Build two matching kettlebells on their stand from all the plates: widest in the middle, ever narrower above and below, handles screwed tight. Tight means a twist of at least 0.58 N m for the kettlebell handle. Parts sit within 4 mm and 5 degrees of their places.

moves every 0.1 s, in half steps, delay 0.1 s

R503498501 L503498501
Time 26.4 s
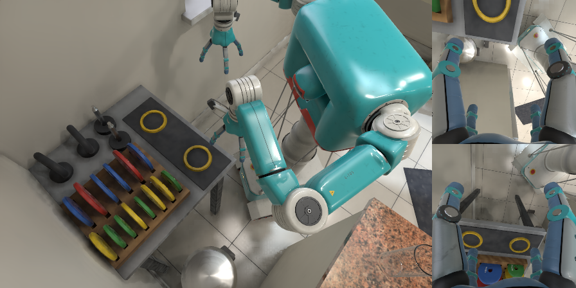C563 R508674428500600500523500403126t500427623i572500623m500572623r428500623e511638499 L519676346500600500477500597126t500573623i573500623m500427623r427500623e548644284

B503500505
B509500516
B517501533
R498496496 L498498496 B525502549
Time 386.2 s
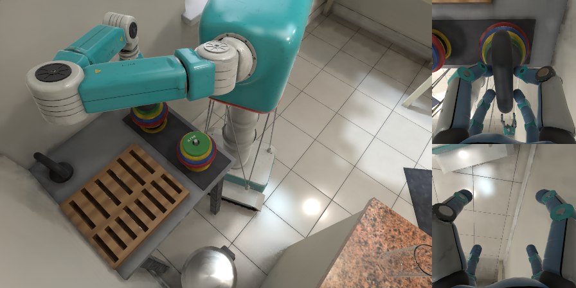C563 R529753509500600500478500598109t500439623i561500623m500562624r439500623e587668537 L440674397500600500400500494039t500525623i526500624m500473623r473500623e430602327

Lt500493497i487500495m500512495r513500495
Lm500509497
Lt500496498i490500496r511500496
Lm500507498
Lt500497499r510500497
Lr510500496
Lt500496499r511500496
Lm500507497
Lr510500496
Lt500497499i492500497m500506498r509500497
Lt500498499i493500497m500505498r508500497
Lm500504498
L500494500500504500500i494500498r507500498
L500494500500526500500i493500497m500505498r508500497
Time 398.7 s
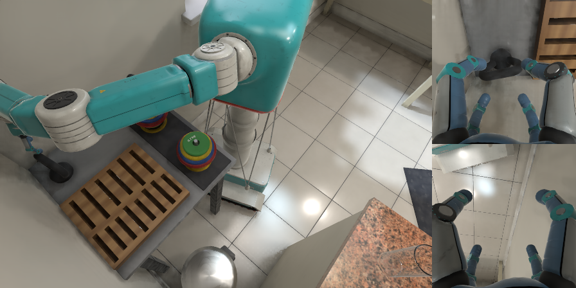C563 R529753509500600500478500598109t500439623i561500623m500562624r439500623e587668536 L370681345501600500600499508066t500539623i540500623m500461623r460500623e434609318

L470526478499474503500
L474536482500484500500
L482546487500494500500
L492554493
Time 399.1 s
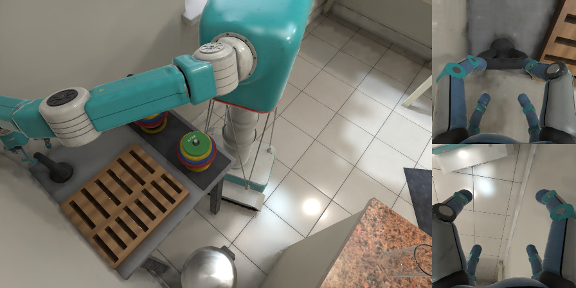C563 R529753509500600500478500598109t500439623i561500623m500562624r439500623e587668536 L363688340500600500596500527066t500539623i540500623m500461623r460500623e431615324

L499548498
L502532499
L500516500
hold
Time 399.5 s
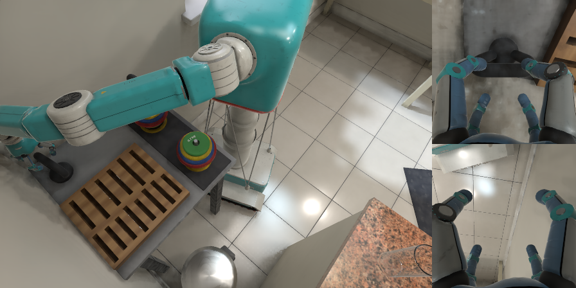C563 R529753509500600500478500598109t500439623i561500623m500562624r439500623e587668536 L362698339500600500596500527066t500539623i540500623m500461623r460500623e430622327

hold
L502496499
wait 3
L502498499
hold
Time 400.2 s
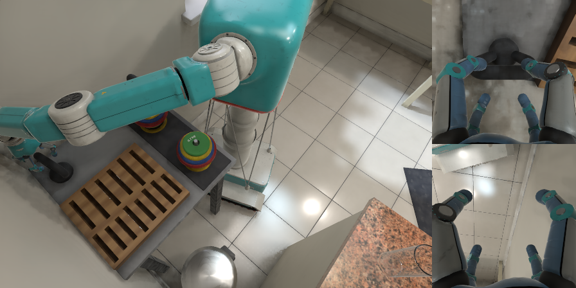C563 R529753509500600500478500598109t500439623i561500623m500562624r439500623e587668536 L362700339500600500596500527066t500539623i540500623m500461623r460500623e430623328

hold
hold
L500506500
L500516500
L500526500
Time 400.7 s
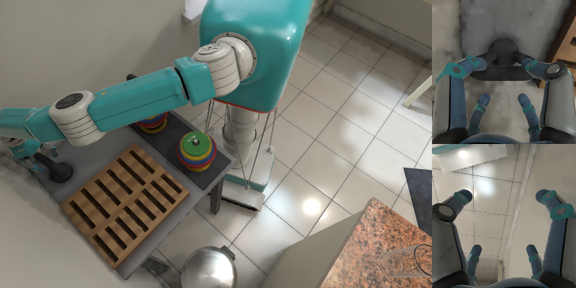C563 R529753509500600500478500598109t500439623i561500623m500562624r439500623e587668536 L362701339500600500596500527066t500539623i540500623m500461623r460500623e430624328

L500532500
L503528501
L503518501
L501506497
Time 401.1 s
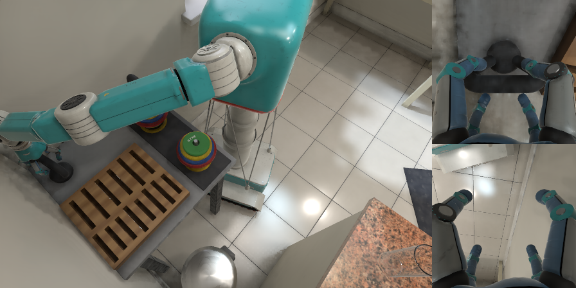C563 R529753509500600500478500598109t500439623i561500623m500562624r439500623e587668536 L362708340500600500596500527066t500539623i540500623m500461623r460500623e429628331

L500500500
hold
hold
Lt500496500i496500500m500504500r504500500
Lt500495500i495500500m500505500r505500500
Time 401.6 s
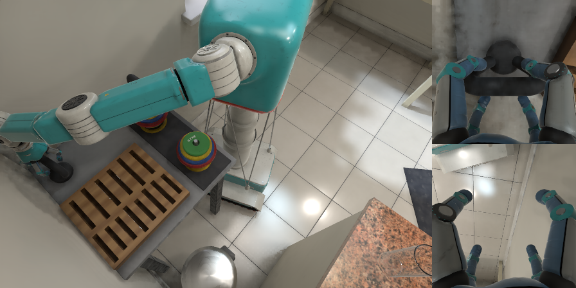C563 R529753509500600500478500598109t500439623i561500623m500562624r439500623e587668536 L362709339500600500596500527065t500539623i540500623m500461623r460500623e429629331

Lt500495500i495500500m500505500r505500500
Lt500495500i495500500m500505500r505500500
Lt500495500i495500500m500505500r506500500
Lt500495500i494500500m500505500r506500500
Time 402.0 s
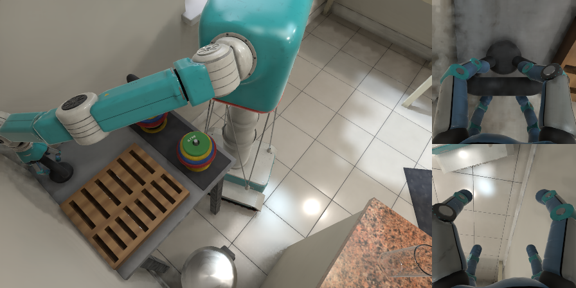C563 R529753509500600500478500598109t500439623i561500623m500562624r439500623e587668536 L362709339500600500596500527053t500533623i534500623m500466623r466500623e429629331

Lt500495500i494500500m500505500r506500500
L502496499t500495500i494500500m500505500r506500500
Lt500495500i494500500m500505500r506500500
Lt500495500i494500500m500505500r506500500
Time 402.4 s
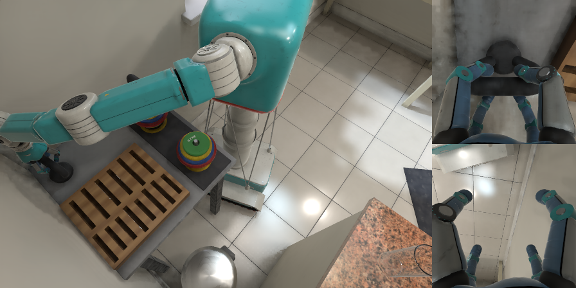C563 R529753509500600500478500598109t500439623i561500623m500562624r439500623e587668536 L362708339500600500596500527041t500527623i527500623m500472623r473500623e429629331

Lt500495500i494500500m500506500r506500500
Lt500499500i497500500m500506500r506500500
Lt500498499i497500499m500502499r503500499
Lt500488495i483500492m500515493r516500492
Lt500479489i471500483m500527484r528500483
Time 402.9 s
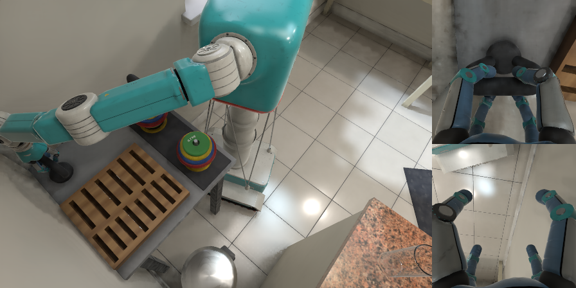C563 R529753509500600500478500598109t500439623i561500623m500562624r439500623e587668536 L362708339500600500596500527034t500524624i524500624m500476624r477500624e429629331

Lt500474485i465500476m500534477r535500476
Lt500476486i467500478m500532479r533500478
Lm500531480
Lt500478487
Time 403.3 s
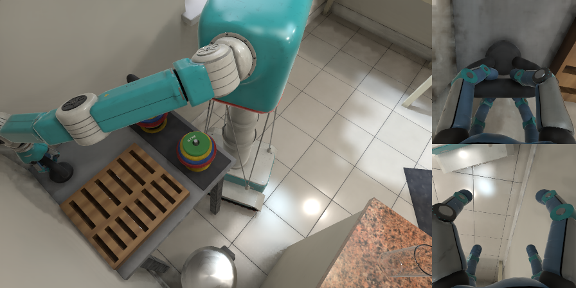C563 R529753509500600500478500598109t500439623i561500623m500562624r439500623e587668536 L362709339500600500596500527027t500520622i520500622m500480622r480500622e429630331

L500484500
L502474499
L502460499
L504446500
L508434502
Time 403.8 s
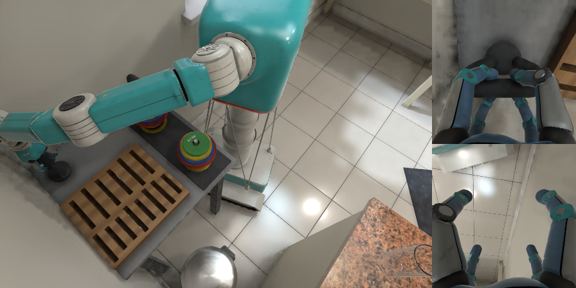C563 R529753509500600500478500598109t500439623i561500623m500562624r439500623e587668536 L362705339500600500596500527027t500520622i520500622m500480622r480500622e430627330

L513436502500498500500
L517446502500492500500
L522458504500482500500
L528460505501474502500e513458468
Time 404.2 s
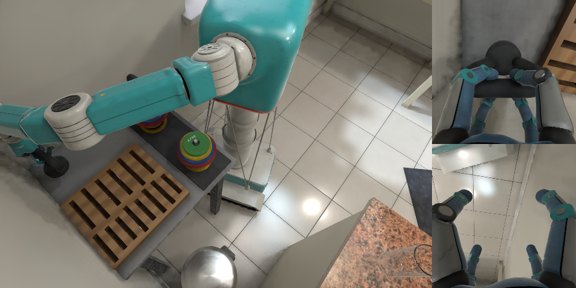C563 R529753509500600500478500598109t500439623i561500623m500562624r439500623e587668536 L365695340500600499595500531026t500520622i520500622m500480622r480500622e431619323

L537458505501468502500
L541458505500466500500
L544460506500464500500
L543460509502464499500
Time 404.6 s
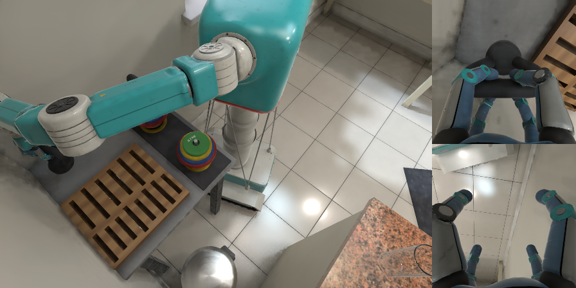C563 R529753509500600500478500598109t500439623i561500623m500562624r439500623e587668536 L373689341500600499585501553026t500520622i520500622m500480622r480500622e435611316

L543460509503464501500
L541462510500464500500
L539462509500464500500
L535466511500464500500
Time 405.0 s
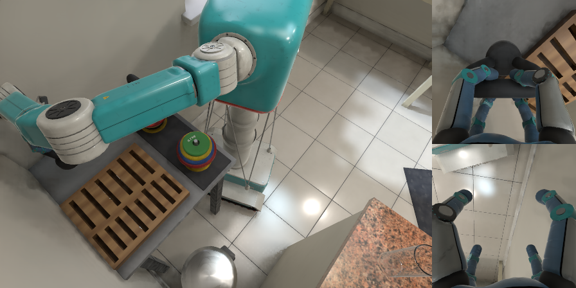C563 R529753509500600500478500598109t500439623i561500623m500562624r439500623e587668536 L381683343500600500567501574026t500519622i520500622m500480622r481500622e440605309

L532470508500464500500
L527472508500464500500
L527474508500462500500
L526474511501464502500
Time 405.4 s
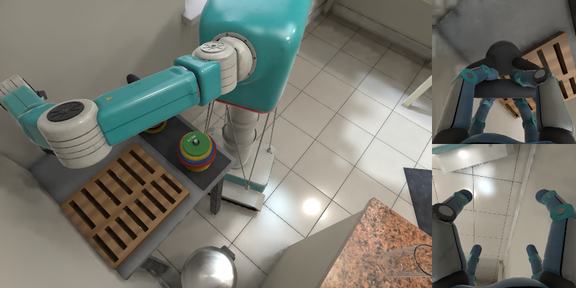C563 R529753509500600500478500598109t500439623i561500623m500562624r439500623e587668536 L388679345500600500545501589026t500519622i520500622m500480622r481500622e443601306

L524474512500464500500
L524474512500464500500
L524474512500464500500
L524474512500464500500
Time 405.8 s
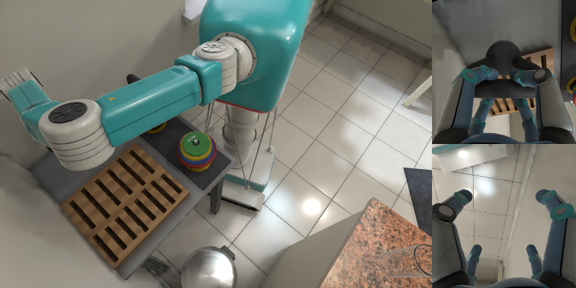C563 R529753509500600500478500598109t500439623i561500623m500562624r439500623e587668536 L393676347500600499519501598026t500519622i519500622m500480621r481500622e446599304

L524474512500464500500
L524476512500464500500
L524476512500464500500
L524476512500464500500e508486498
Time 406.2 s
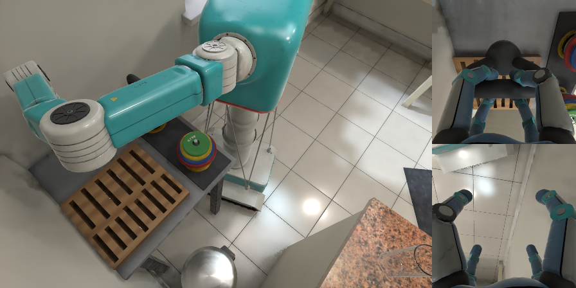C563 R529753509500600500478500598109t500439623i561500623m500562624r439500623e587668536 L398673350500600499491501600026t500519621i519500622m500480621r481500622e447597303

L523476513501464502500
L523476513501464502500
L522478511500464500500
L522478511500464500500
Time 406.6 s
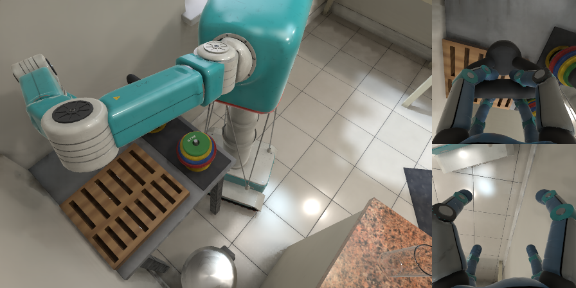C563 R529753509500600500478500598109t500439623i561500623m500562624r439500623e587668537 L402670353499600500465500594026t500519621i519500622m500480621r481500622e449595302

L523478513500464500500i469501480r531501479
L523478513500464500500
L523478513500464500500
L523478513500464500500
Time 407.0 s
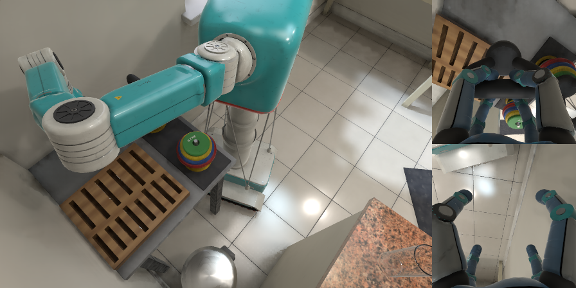C563 R529753509500600500478500598109t500439623i561500623m500562624r439500623e587668537 L407667356500600500441500581025t500519621i519500622m500480621r481500622e450594301

L523478513500466500500
L522478511500468500500
L516480509500472500500
L514484509500480500500e503490501
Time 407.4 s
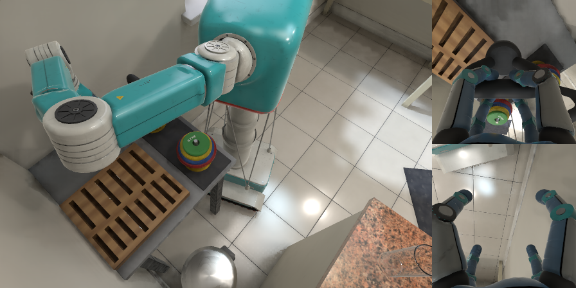C563 R529753509500600500478500598109t500439623i561500623m500562624r439500623e587668537 L411665358500600500423500563025t500519621i519500622m500480621r481500622e451593301

L510486506500488500500
L506488503500494500500
hold
hold
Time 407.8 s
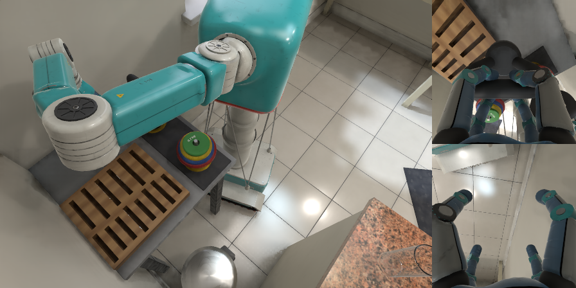C563 R529753509500600500478500598109t500439623i561500623m500562624r439500623e587668537 L412664359500600500417500557025t500519621i519500622m500480621r481500622e451592301

hold
L503488501
hold
L504488503
hold
L503488501
hold
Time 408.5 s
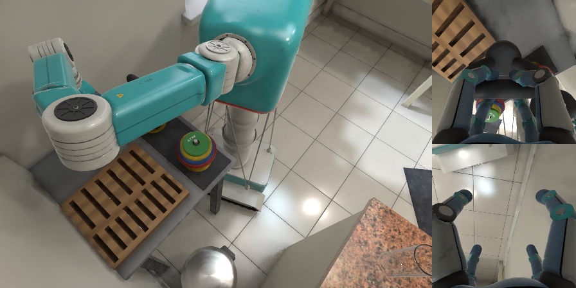C563 R529753509500600500478500598109t500439623i561500623m500562624r439500623e587668537 L412664360500600500418500557025t500519621i519500622m500481621r481500622e451592301

hold
hold
B493500500
B481500500
L510486497501500502500 B469500500
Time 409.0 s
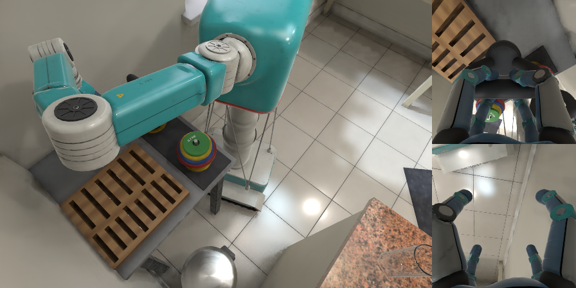C563 R530753509500600500478500598109t500439623i561500623m500562624r439500623e589668536 L413664359500600499418500557025t500519621i519500622m500481621r481500622e452592300

L512486498 B458500500
B449500500
Lt500479488i470501480r531501479 B442500501
B438500501
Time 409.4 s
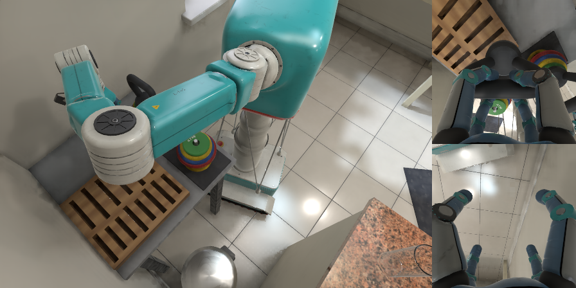C563 R547753503500600500478500598109t500439623i561500623m500562624r439500623e605668530 L430664353500600500418500557025t500519621i519500622m500481621r481500622e469592294

Li470501480r531501479 B439500501
Li470501480r531501479 B441500501
Li470501480r531501479 B447500501
Li470501480r531501479 B456500501
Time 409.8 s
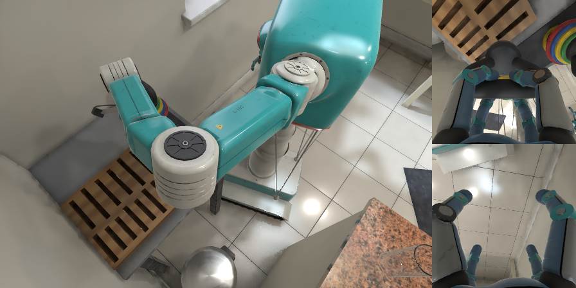C563 R571753494500600500478500598109t500439623i561500623m500562624r439500623e630668522 L455664344499600500418500557025t500519621i519500622m500481621r481500622e494592286

Li470501480r531501479 B468500501
Li470501480r531501479 B480500501
Li470501480r531501479
Li470501480r531501478
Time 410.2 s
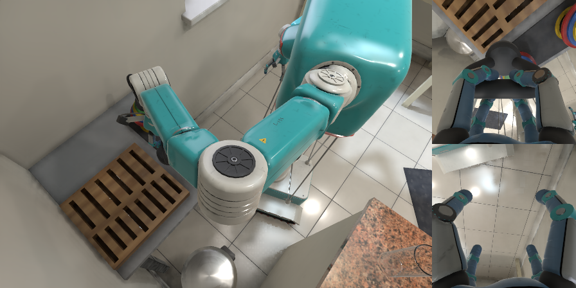C563 R585753489500600500478500598109t500439623i561500623m500562624r439500623e643668517 L469664339499600500418500557025t500519621i519500622m500481621r481500622e507592281

Li470501480r531501478
Li470501480r531501479
Li470501480r531501478
Li470501480r531501478
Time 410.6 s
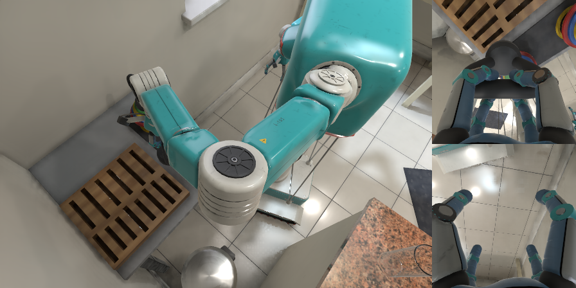C563 R585753489500600500478500598109t500439623i561500623m500562624r439500623e644668517 L469664339500600500418500557025t500519621i519500622m500481621r481500622e508592281

Li470501480r531501478
Li470501480r531501478
Li470501480r531501478
Li470501480r531501478
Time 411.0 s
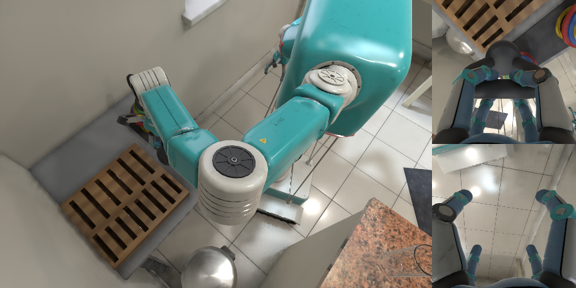C563 R585753489500600500478500598109t500439623i561500623m500562624r439500623e644668517 L469664339500600500418500557025t500519621i519500622m500481621r481500622e508592281

L503490501i470502480r531501478
L504490503500496500500i470502480r531501478
L506490503500490500500i470502480r531502478
L507490505500484500500i470502480r531502478
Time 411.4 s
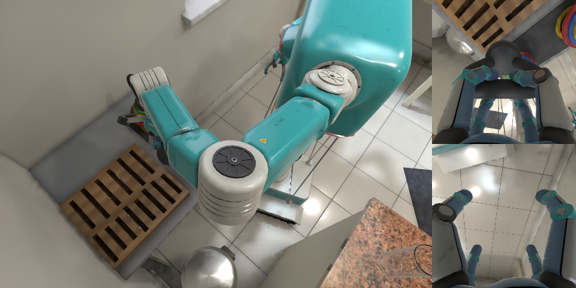C563 R585753489500600500478500597109t500439623i561500623m500562624r439500623e643668517 L469664339500600500417500556025t500519621i519500622m500481621r481500622e508592281

L510490506500478500500i470502480r531502479
L511490508500472500500i470502480r531502478
L512490510500468500500i470502480r531502478
L515492510500466500500i470502480r531502478
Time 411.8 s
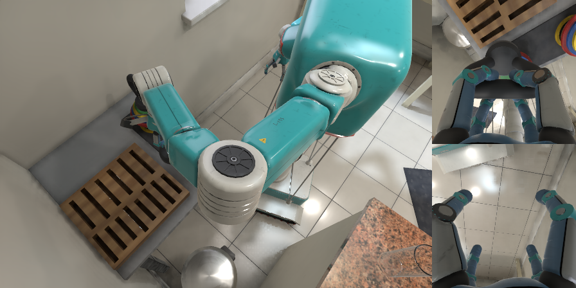C563 R585753489500600500478500597109t500439623i561500623m500562624r439500623e643668517 L470664341500600500409500542025t500519621i519500622m500481621r481500622e508592281

L516492512500464500500i470502480r531502478
L515490510500464500500i470502480r531502478
L513490511500464500500i470502480r531502478
L513490511500464500500i470502480r531502479
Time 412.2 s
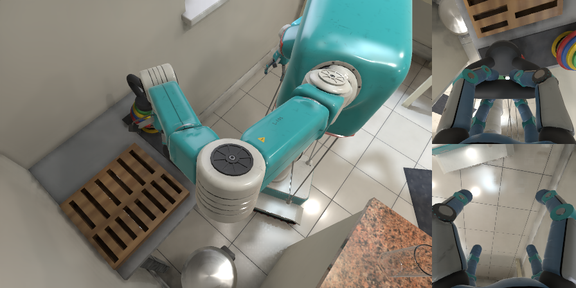C563 R585753489500600500478500597109t500439623i561500623m500562624r439500623e643668517 L473665343500600500401500516025t500519621i519500622m500481621r481500622e507592281

L513492511500464500500i470502480r531502478
L515492510500464500500i470502480r531502478
L515492510500466500500i470502480r531502478
L515490510500466500500i470502480r531502478
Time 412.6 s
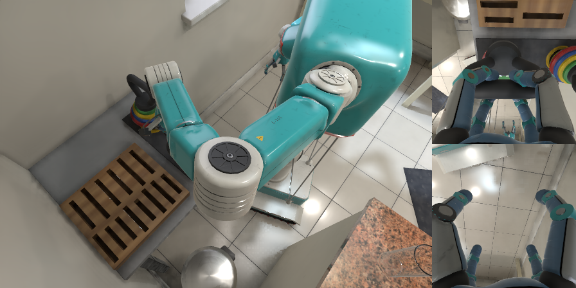C563 R585753489500600500478500597109t500439623i561500623m500562624r439500623e643668517 L475665345500600500401500489024t500519621i518500622m500481621r481500622e506592282

L515490510500464500500i470502480r531502478e497492506
L515492510500464500500i470502480r531502478
L515492510500464500500i470502480r531502478
L515492510500464500500i470502480r531502478
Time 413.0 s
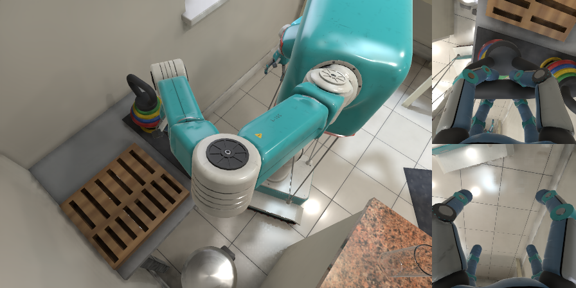C563 R585753489500600500478500597109t500439623i561500623m500562624r439500623e643668517 L478665348500600500407500463024t500519621i518500622m500481621r481500622e505591283

L513492511500464500500i470502480r531502478
L513492511500464500500i471502480r531502478
L513492511500464500500i471502480r531502478
L513492511500466500500t500480489i471502480r531502478
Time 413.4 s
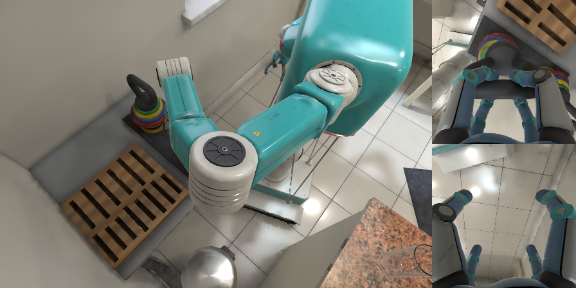C563 R585753489500600500478500597109t500439623i561500623m500562624r439500623e643668517 L480666350500600500421500439024t500519621i518500622m500481621r481500622e504591284

L515492510500466500500i471502480r531502478e496494509
L515492510500464500500i471502480r531502478
L513492511500464500500i471502480m499529481r531502478
L512492510500464500500i471502480m499529481r531502478
